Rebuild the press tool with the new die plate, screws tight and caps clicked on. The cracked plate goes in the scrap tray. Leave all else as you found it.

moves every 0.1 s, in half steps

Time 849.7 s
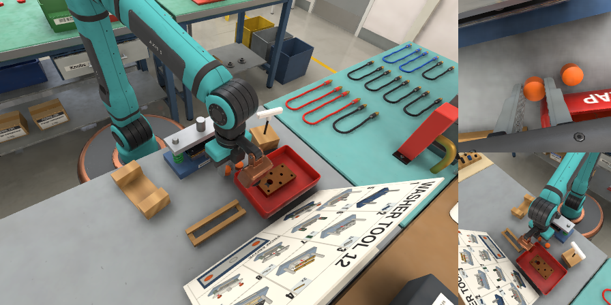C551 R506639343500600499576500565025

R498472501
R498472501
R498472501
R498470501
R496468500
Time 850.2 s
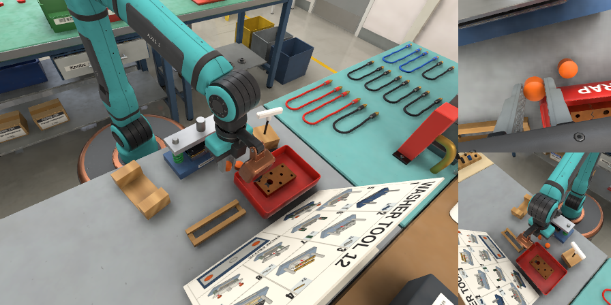C551 R506633343500600499576500565025

R496462500
R496458500
R494448501
R494440501
R491432500
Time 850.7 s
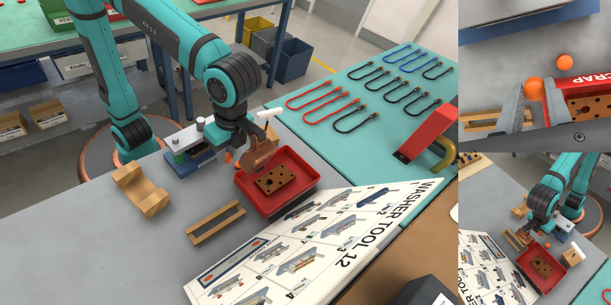C551 R505623343500600499576500565025

R491426500
R488426502
R481428504
R461446508
R441466513
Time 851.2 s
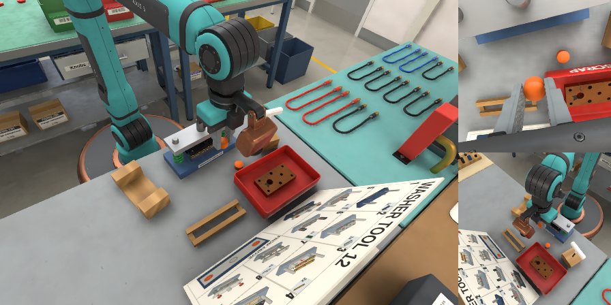C551 R501610343500600499576500565025

R423484519
R413490522
R415492521
R420494521
R429494517
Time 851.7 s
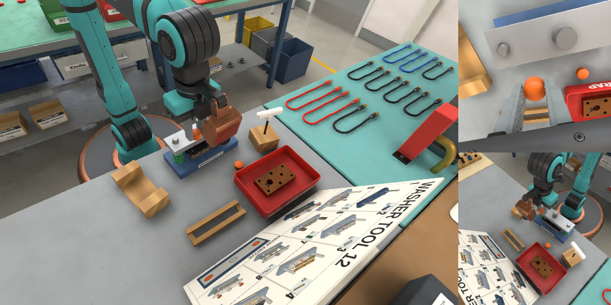C551 R484608347500600499576500565025

R435496516
R447498512
R456504511
R468510509
R474516508
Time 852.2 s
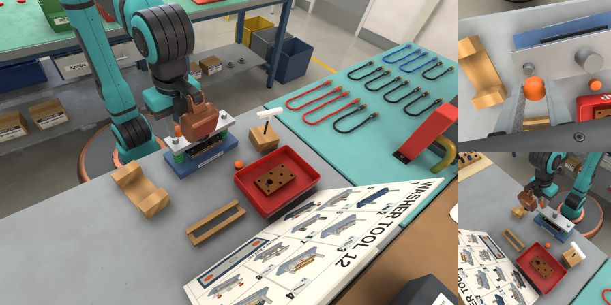C551 R474609349500600499576500565025

R482520505
R484522504
R489520504
R490516503
hold
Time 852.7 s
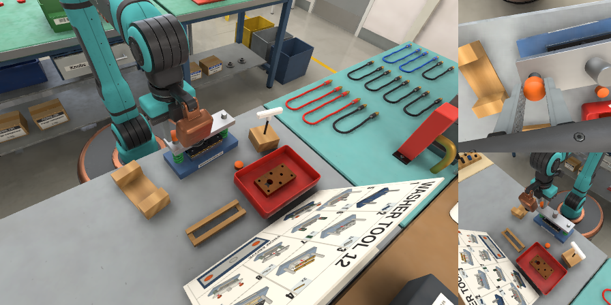C551 R472614350500600499576500565025

R497502502
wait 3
R501500502
R500502504
hold
R499502503
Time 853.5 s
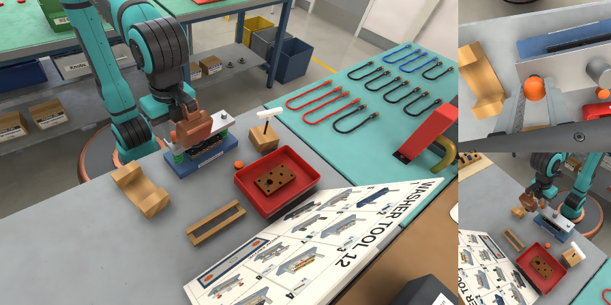C551 R472614350500600499576500565025

R498502501
R500504500
R498504501
R499504503
R499504503
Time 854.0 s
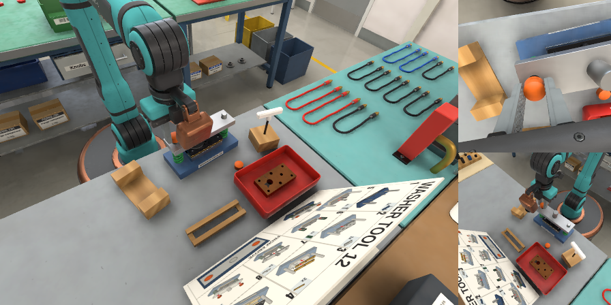C551 R472615350500600499576500565025

R499504503
R498504501
R498504501
R498504501
R499504503
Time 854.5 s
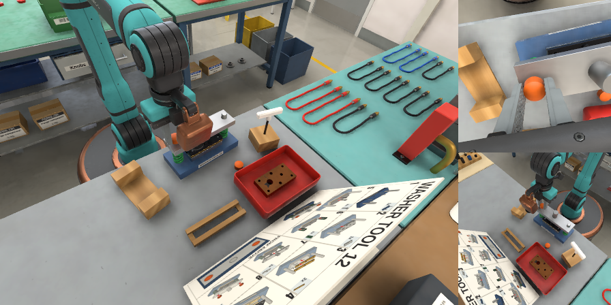C551 R472617350500600499576500565025

R499504503
R499504503
R498506501
R498498501
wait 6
R499500503
R499502503
hold
